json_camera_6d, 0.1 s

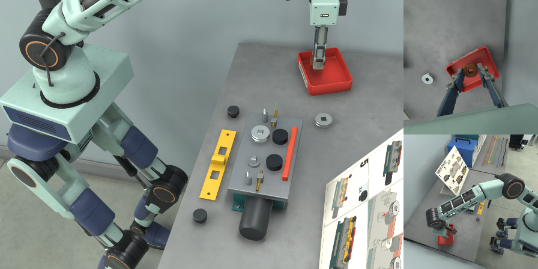R 297 -201 1204, 10 66 74, 13 -75 65, 39. Camera 862, -10 -66 -74
{"arm": {"position": [0.297, -0.201, 1.204], "rotation": [-0.987, -0.030, 0.160, 0.129, -0.747, 0.652], "gripper": 0.039}}

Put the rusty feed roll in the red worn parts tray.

{"arm": {"position": [0.297, -0.199, 1.206], "rotation": [-0.987, -0.030, 0.160, 0.129, -0.747, 0.652], "gripper": 0.000}}
